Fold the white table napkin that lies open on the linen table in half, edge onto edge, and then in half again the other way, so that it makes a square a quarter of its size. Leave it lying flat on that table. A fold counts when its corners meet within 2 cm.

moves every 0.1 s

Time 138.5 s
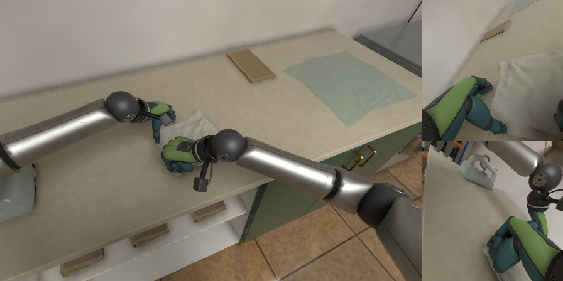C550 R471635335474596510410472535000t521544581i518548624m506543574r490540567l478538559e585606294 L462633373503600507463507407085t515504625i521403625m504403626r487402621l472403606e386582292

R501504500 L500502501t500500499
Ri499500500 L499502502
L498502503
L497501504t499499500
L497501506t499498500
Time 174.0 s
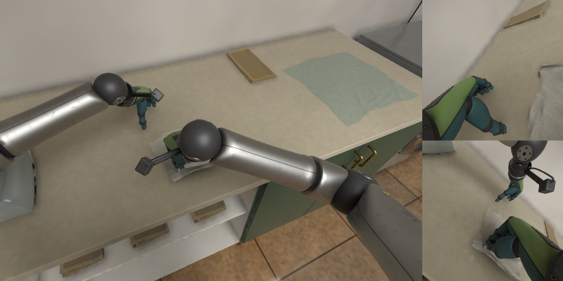C550 R477623331500600500449500586000t514543624i522550626m503549626r488547622l472549610e571603300 L448625382500600507489507401085t515503624i521403625m504403626r487402621l472403606e385579292

R500500500
hold
L501500500
L508501500
L517502499
L523505498
L524508497e512504509
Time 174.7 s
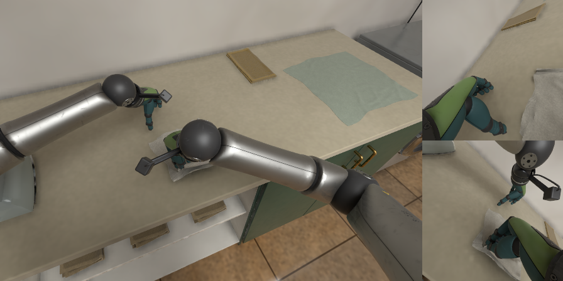C550 R477623331500600500449500586000t514543624i522550626m503549626r488547622l472549610e571603300 L453626382500600507489507401085t515503624i521403625m504403626r487402621l472403606e389581295

L520510497
L514511498
L507513498
L502512499
L499507499
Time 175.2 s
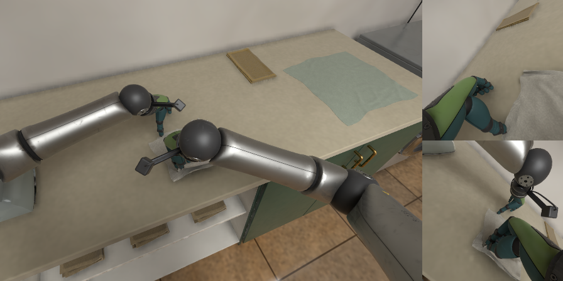C550 R477623331500600500449500586000t514543624i522550626m503549626r488547622l472549610e571603300 L461633381500600507489507401085t515503624i521403625m504403626r487402621l472403606e393584296

L497503498
L494501497t501500500
L492501497
L492501497
L494501497
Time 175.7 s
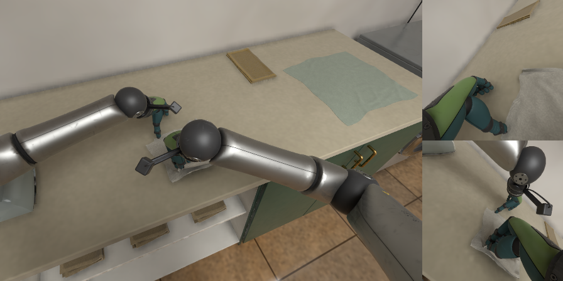C550 R477623331500600500449500586000t514543624i522550626m503549626r488547622l472549610e571603300 L458633379500600507489507401085t516503624i521403625m504403626r487402621l472403606e390584295

hold
Lt499501500
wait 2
R499504497500498500500 Lt498500500
R498508494500496500500
R497511493500494500500
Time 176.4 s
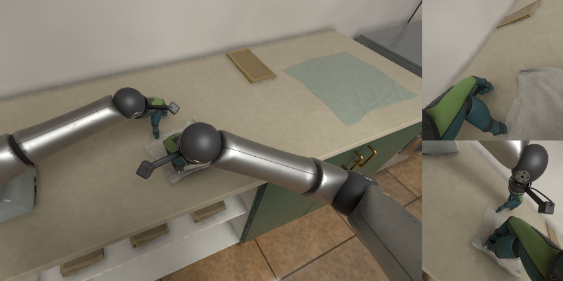C550 R477624330500600500447500585000t514543624i522550626m503549626r488547622l472549610e571604299 L457633379500600507489507401085t515504625i521403625m504403626r487402621l472403606e390584294

R497513492500493500500
R497514492500493500500
R496513494500494501500
R497511496
R499508498500499500500
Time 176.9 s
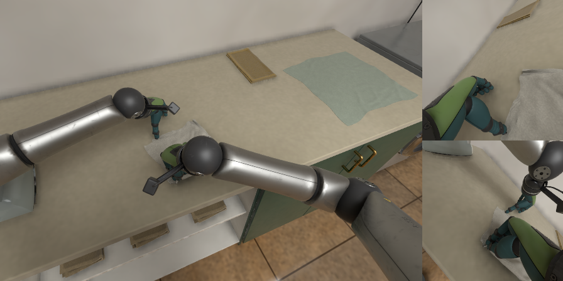C550 R475632326499600500438499578000t514543624i522550625m503550626r488547622l472549610e573607297 L457633379500600507489507401086t515504624i521403625m504403626r487402621l472403606e390584294

R499504499 Lt500499500
hold
R500500500
hold
Rt506538478l500501500
Rt504526486i498486493m501494495r499505500l499505500 Lt500498500
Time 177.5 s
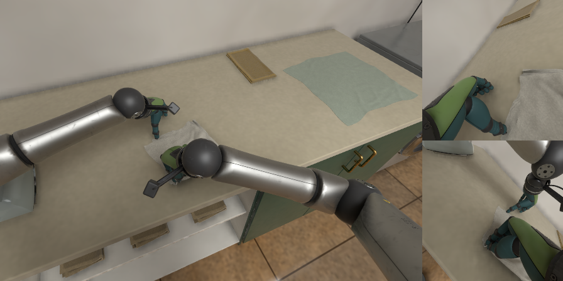C550 R475633326500600500438499578000t514543624i522550626m503550626r488547622l472549609e573607297 L457633379500600507489507401085t515504624i521403625m504403626r487402621l472403606e390584294

Rt502502497i500504499m500510500r499513501l499515501
Rt501483501i501516500m501516500r499521500l500521500
Rt504479501i503518501m501513499r500517500
Rt503479502i501517500m501512499r501511499l501508499
Rt501492500i500507499l501504499
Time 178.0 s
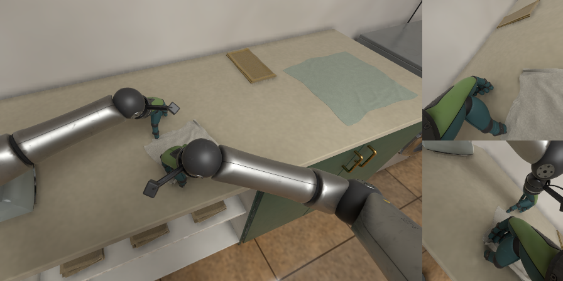C550 R475633326500600500438499578031t516523625i521570626m504568625r487569622l472570609e573607296 L457633379500600507489507401085t515503624i521403625m504403626r487402621l472403606e390584294

Rt500499500i500501499m500503500 Lt501499500
hold
hold
R500500501
hold
R499500501
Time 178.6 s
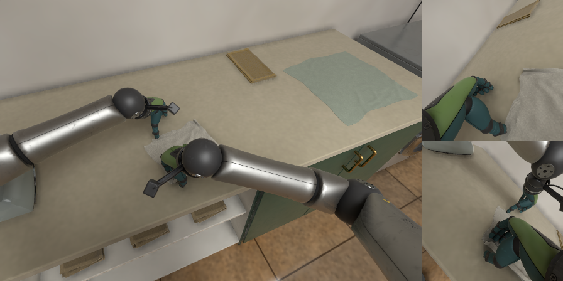C550 R475633327500600500438500578030t515524624i521570625m504569625r488570621l472572609e573607297 L457633379500600507489507401085t515503624i521403625m504403626r487402621l472403606e390584294

hold
R499499501
R499499501 Lt501499501
R499499501
R499498501
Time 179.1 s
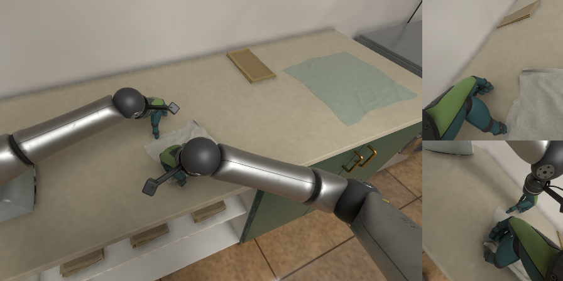C550 R474632327500600500438499578030t515524624i521570625m504569625r488570621l472572609e573607297 L457633379500600507489507401085t515503625i521403625m504403626r487402621l472403606e390584294

R500496501
R500492501
R501487500
R502481501e500489508
R503478503
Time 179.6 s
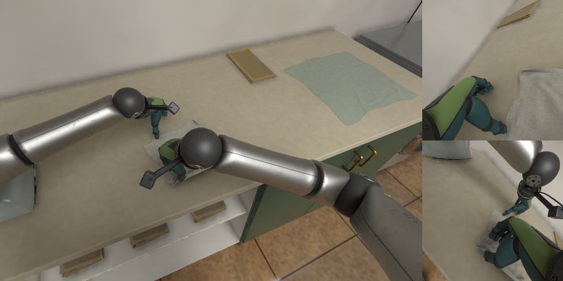C550 R475625328500600501438499578030t515524624i521570625m504569625r488570621l472572609e572604299 L457633379500600507489507401085t515503625i521403625m504403626r487402621l472403606e390584294

R503485503
hold
hold
hold
R508500504501495501500
R516499508502490503500
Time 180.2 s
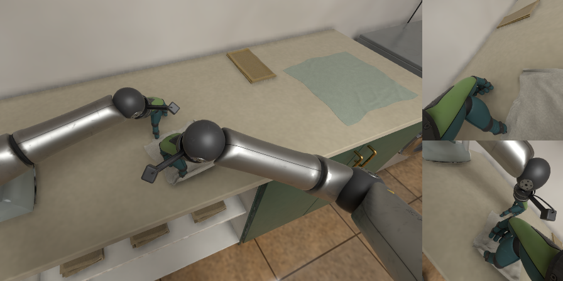C550 R477623329499600501435499576030t515524624i521570625m504569625r488570621l472572609e575602300 L458633379500600507489507401085t515503625i521403625m504403626r487402621l472403606e390584294

R522498512503487504500 Lt500500499
R524498515504485504500
R524498517504484505500
R522499519503484505500
R521499521502485505500
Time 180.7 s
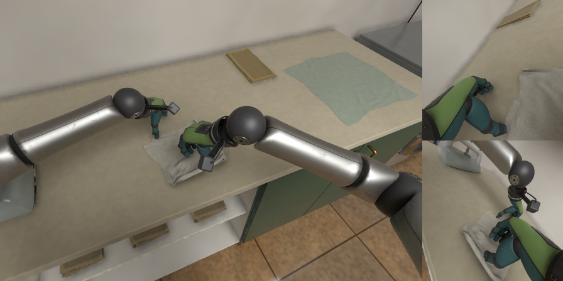C550 R489622337490599506417489555030t515524624i521570625m504569625r488570621l472572609e592599295 L457633379500600507489507401085t515503624i521403625m504403626r487402621l472403606e390584294

R521499522502485505500
R520499523502484505500 Lt500500501
R518499525502484505500 L499500500
R515499526502484505500
R511499525502484505500
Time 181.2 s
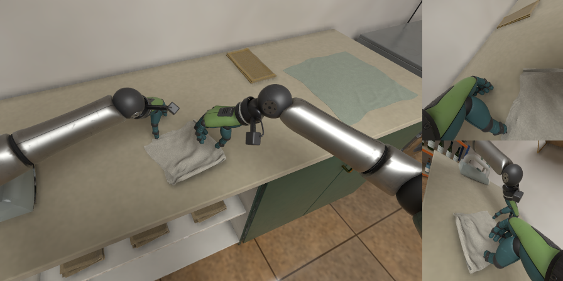C550 R499621350480598505406479528030t515524624i521570625m504569625r488570621l472572609e599594294 L457633379500600507489507401085t515503625i521403625m504403626r487402621l472403606e389584294

R507499525501484505500
R504500525501484506500
R502500525501484506500
R503500525500483505500
R502500525500484505500
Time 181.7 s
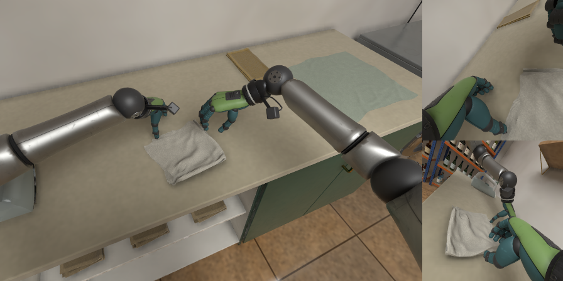C550 R501621364469595498405469498030t515524624i521570625m504569625r488570621l472572609e587593301 L457633379500600507489507401085t515503625i521403625m504403626r487402621l472403606e389584294

R502500525501485505500
R502500522501487504500
R501500518500490503500
R500500510500495501500
hold
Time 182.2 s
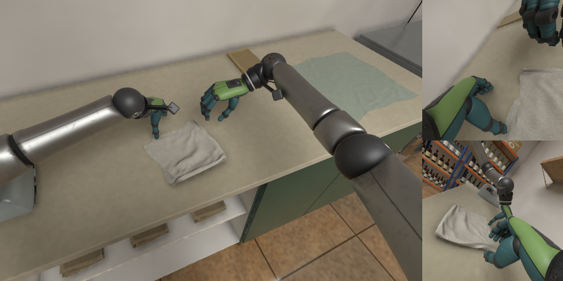C550 R501621373463593491410462479030t515524624i521570625m504569625r488570621l472572609e571587309 L457633379500600507489507401085t515503625i521403625m504403626r487402621l472403606e390584294

R501501500 Lt499500499
R500501500500500500500
R500501500
hold
hold
Rt515506500i500512501m500505502r500501500
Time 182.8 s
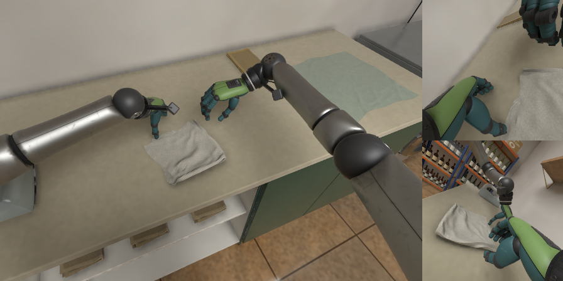C550 R501621373463593491410462478030t515524624i521570625m504569625r488570621l472572609e571587309 L457633379500600507489507401085t515503624i521403625m504403626r487402621l472403606e389584294

Rt538524493i502538497m499524504r499513502l499504500 Lt500499501
Rt549544478i504560483m500557496r497539499l495517498
Rt536557462i505554476m500571480r496554490l491533491
Rt503559455i504534477m501551479r496558474l490540481
Rt490539469i502516485m501523485
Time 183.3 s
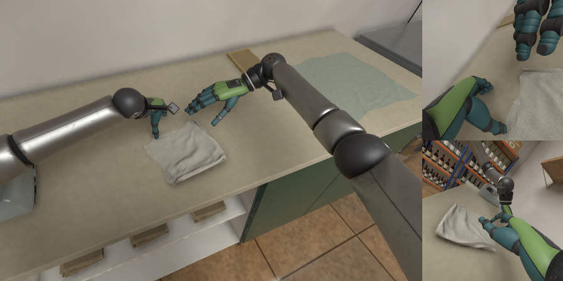C550 R501621373464593491410462478040t570584589i526636605m504642613r483627613l464605601e571587309 L457633379500600507489507401085t515503625i521403625m504403626r487402621l472403606e389584294

Rt490518485i500504496m500508492r500511492
Rt495502500i496490510m500498501r500499501l499506494
Rt497487509i490460526m499463517r501476516l500496503
Rt490472514i491429527m500413506r504427512l505460515
Rt479460509i496421513m502406470r507406476l514426498
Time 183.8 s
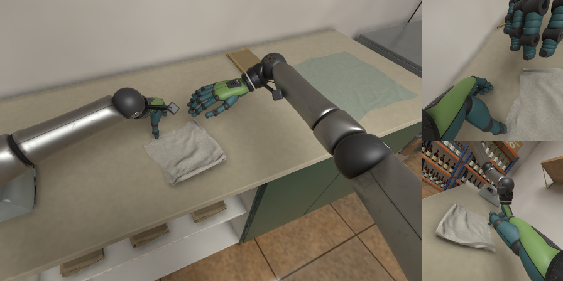C550 R501621373464593491410462478000t554590585i517604624m504605625r484610619l462607597e571587309 L457633379500600507489507401085t515503625i521403625m504403626r487402621l472403606e389584294

Rt468455496i499449501m503438453r506429450l515431468
Rt476471493i500478497r503473454l505461460
Rt486483495i500495499l504491474
Ri501497499m500499494r500500494l504500493
R499500500500501500500t498498499i500497499m500500495l501500495
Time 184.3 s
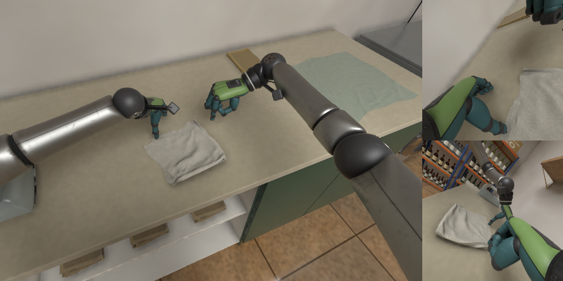C550 R501621373464593491410462478000t524547582i517551626m506543578r490540568l477538563e571587309 L457633379500600507489507401085t515503625i521403625m504403626r487402621l472403606e389584294

R495501500500505500500t497497499i500497499
R490502500500510501500m500500499e513508494
R486503500500514502500
R484503500500516502500 Lt499500500
R482506499500516501500 Lt499500499
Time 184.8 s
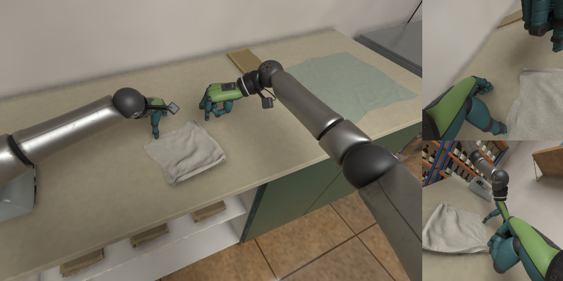C550 R495622374461592499408461497000t521544581i517548625m506543574r490540567l477538559e577592306 L457633379500600507489507401085t515503625i521403625m504403626r487402621l472403606e389584294

R480508499500514501500
R475513499500508501500
R473518498
R480520498
R488520498 Lt500500501
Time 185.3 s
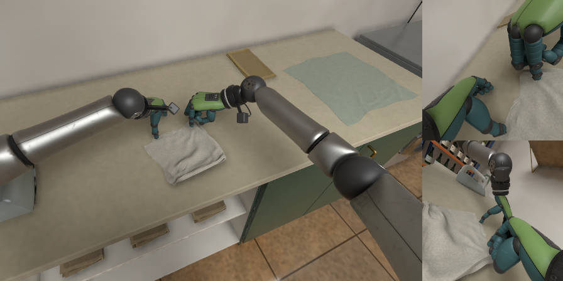C550 R483630373460592503409460508000t521544581i517548625m506543574r490540567l477538559e573597304 L457633379500600507489507401085t514503624i521403625m504403626r487402621l472403606e390584294

R495515500
R499511500
R500507500 Lt501500500
hold
R502501501
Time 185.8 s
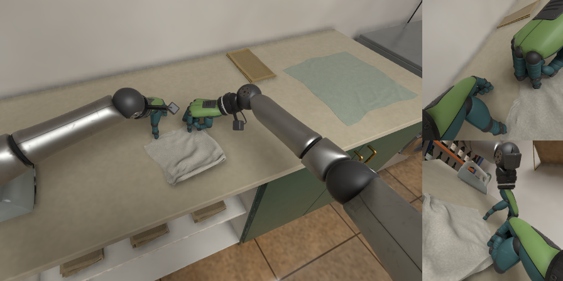C550 R482635373460592504409460508000t521544581i517548625m506543574r490540567l477538559e570600303 L457633379500600507489507401085t515503624i521403625m504403626r487402621l472403606e390584294

R504501502
R505500503
R504500503
R504500503i500499500
R504500503
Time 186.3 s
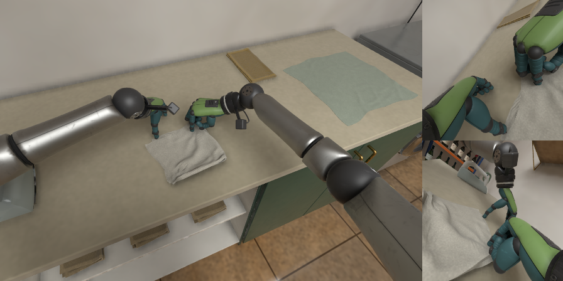C550 R484636374460592504409460508000t521544581i517549625m506543574r490540567l477538559e570599303 L457633379500600507489507401085t515503624i521403625m504403626r487402621l472403606e389584294

R503500502
R501500501
Ri500499500
hold
hold
R502500500
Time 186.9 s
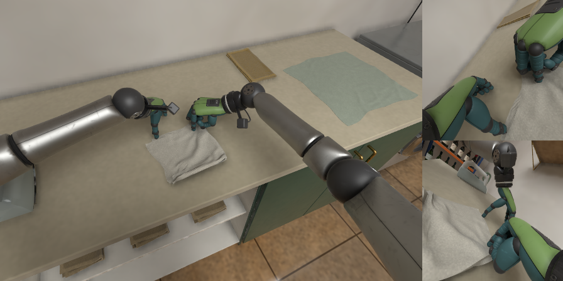C550 R485635375460592504409460508000t521544581i517547624m506543574r490540567l477538559e570599303 L457633379500600507489507401085t515503624i521403625m504403626r487402621l472403606e389584294

R503500501 Lt501500500
R504501501
R504501501i500501500
R505500501
R504500501
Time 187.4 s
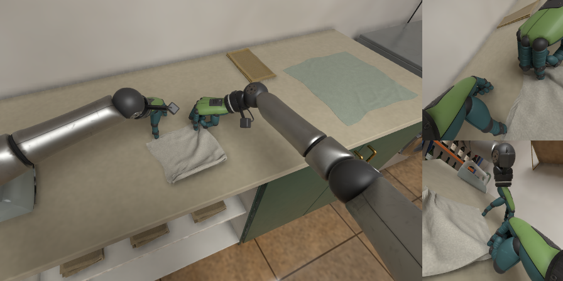C550 R487636375460592504409460508000t521544581i517548624m506543574r490540567l477538559e571599303 L457633379500600507489507401085t515503624i521403625m504403626r487402621l472403606e389584294

R502500501i500498500
Ri500497499
Ri500498500
Ri500501500
hold
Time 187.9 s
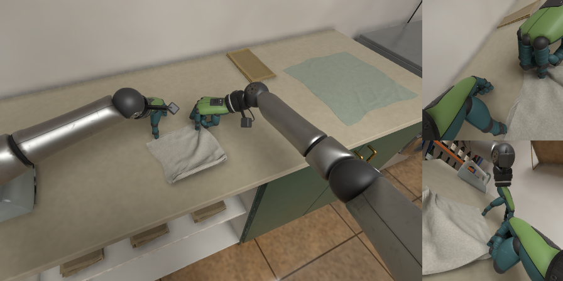C550 R487636376460592504409460508000t521544581i518546624m506543574r490540567l477538559e571599303 L457633379500600507489507401085t515503624i521403625m504403626r487402621l472403606e389584294

R502500500
R503501500
R504501500
R504501501
R504500501i499503501
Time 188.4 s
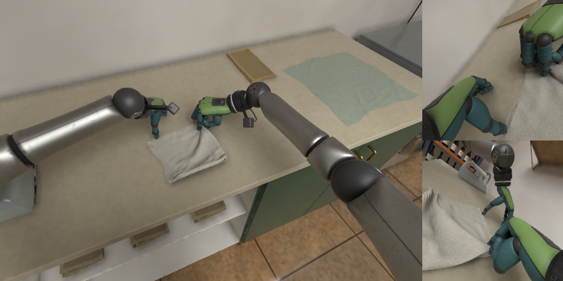C550 R489636376460592504409460508000t521543581i518546624m506543574r490540567l477538559e572599303 L457633379500600507489507401085t515503624i521403625m504403626r487402621l472403606e389584294

R503500501
Ri499504501
Lt500500501
hold
Ri499504501
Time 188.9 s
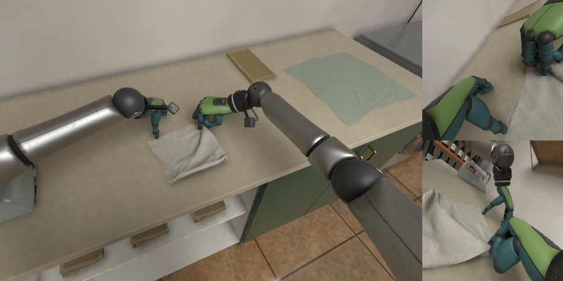C550 R490636376460592504409460508000t521544581i517547624m506543574r490540567l477538559e573599303 L457633379500600507489507401085t515503625i521403625m504403626r487402621l472403606e389584294

R501500500
R502500500i499505501 Lt500500499
R503500500
R502498500500500501500e504497500
R500495500i499505501
